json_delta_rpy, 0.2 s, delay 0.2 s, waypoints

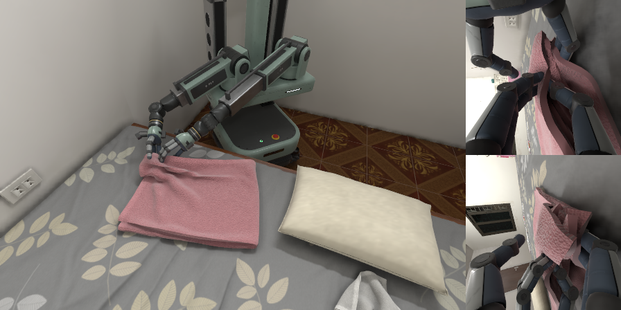R 358 -659 72, 90 -31 -31, -29 10 -95, 58, tips 0 -38 146, 12 37 147, -12 38 147. L 366 -616 66, 23 -91 -34, -8 33 -94, 0, tips 0 8 146, 12 -5 147, -12 -7 148. Camera 1068 -612 775, -63 28 -73, 39 92 1

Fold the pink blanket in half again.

{"right": {"position": {"x": -0.4, "y": -0.4, "z": -0.1}, "rotation": {"roll": 0.1, "pitch": -0.1, "yaw": 6.2}, "thumb": {"thumb_x": 0.0, "thumb_y": -0.3, "thumb_z": 0.0}, "index": {"index_x": 0.0, "index_y": 0.2, "index_z": 0.0}, "middle": {"middle_x": 0.0, "middle_y": -0.4, "middle_z": -0.1}}, "left": {"position": {"x": 6.8, "y": -3.7, "z": 8.6}, "thumb": {"thumb_x": 0.0, "thumb_y": -28.6, "thumb_z": -17.7}, "index": {"index_x": 0.0, "index_y": 22.4, "index_z": -13.2}, "middle": {"middle_x": 0.0, "middle_y": 24.9, "middle_z": -13.3}}}
